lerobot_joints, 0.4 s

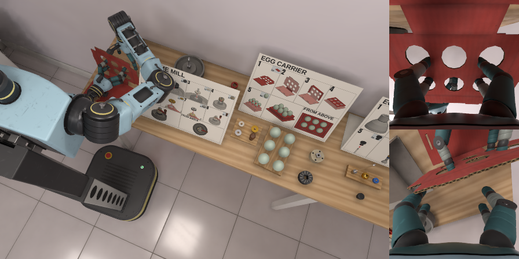R joints 54 18 -64 82 56 -97 -9, 486 -64 148, -4 1 -100, 46 89 -1, 100, tips 19 -58 131, 19 58 131, -19 58 131, -19 -58 131. L joints 13 21 -78 87 -77 -61 20, 444 2 92, 98 -19 -9, 20 98 0, 73, tips 20 44 131, 19 -45 132, -19 -47 131, -19 46 132. Torso joints 861. Base. Camera -103 -567 1235, 31 10 -95, 32 -95 0
{"right_j1.pos": 53.8, "right_j2.pos": 18.4, "right_j3.pos": -63.8, "right_j4.pos": 82.2, "right_j5.pos": 56.4, "right_j6.pos": -97.0, "right_j7.pos": -8.7, "right_grip.pos": 89, "right_thumb_x.pos": 18.7, "right_thumb_y.pos": -57.9, "right_thumb_z.pos": 131.4, "right_index_x.pos": 18.6, "right_index_y.pos": 57.9, "right_index_z.pos": 131.1, "right_middle_x.pos": -18.6, "right_middle_y.pos": 58.0, "right_middle_z.pos": 130.9, "right_ring_x.pos": -18.6, "right_ring_y.pos": -57.7, "right_ring_z.pos": 130.9, "left_j1.pos": 12.8, "left_j2.pos": 20.5, "left_j3.pos": -78.4, "left_j4.pos": 86.8, "left_j5.pos": -77.5, "left_j6.pos": -61.2, "left_j7.pos": 19.7, "left_grip.pos": 65, "left_thumb_x.pos": 19.7, "left_thumb_y.pos": 43.8, "left_thumb_z.pos": 130.9, "left_index_x.pos": 18.6, "left_index_y.pos": -45.2, "left_index_z.pos": 131.7, "left_middle_x.pos": -18.6, "left_middle_y.pos": -46.8, "left_middle_z.pos": 131.5, "left_ring_x.pos": -18.6, "left_ring_y.pos": 45.8, "left_ring_z.pos": 131.6, "t1.pos": 861.5, "forward.pos": 0.0, "left.pos": 0.0, "turn_left.pos": 0.0}

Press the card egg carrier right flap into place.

{"right_j1.pos": 52.0, "right_j2.pos": 21.3, "right_j3.pos": -63.4, "right_j4.pos": 87.6, "right_j5.pos": 54.5, "right_j6.pos": -97.8, "right_j7.pos": -2.2, "right_grip.pos": 89, "right_thumb_x.pos": 18.7, "right_thumb_y.pos": -57.8, "right_thumb_z.pos": 131.5, "right_index_x.pos": 18.6, "right_index_y.pos": 58.1, "right_index_z.pos": 131.0, "right_middle_x.pos": -18.6, "right_middle_y.pos": 58.1, "right_middle_z.pos": 131.2, "right_ring_x.pos": -18.6, "right_ring_y.pos": -57.7, "right_ring_z.pos": 130.8, "left_j1.pos": 12.8, "left_j2.pos": 20.4, "left_j3.pos": -78.4, "left_j4.pos": 86.5, "left_j5.pos": -77.6, "left_j6.pos": -61.4, "left_j7.pos": 19.8, "left_grip.pos": 52, "left_thumb_x.pos": 18.1, "left_thumb_y.pos": 20.6, "left_thumb_z.pos": 128.5, "left_index_x.pos": 22.6, "left_index_y.pos": -6.2, "left_index_z.pos": 124.7, "left_middle_x.pos": -14.6, "left_middle_y.pos": -5.8, "left_middle_z.pos": 124.5, "left_ring_x.pos": -14.6, "left_ring_y.pos": 5.8, "left_ring_z.pos": 124.6, "t1.pos": 861.4, "forward.pos": 0.1, "left.pos": 0.0, "turn_left.pos": 0.0}
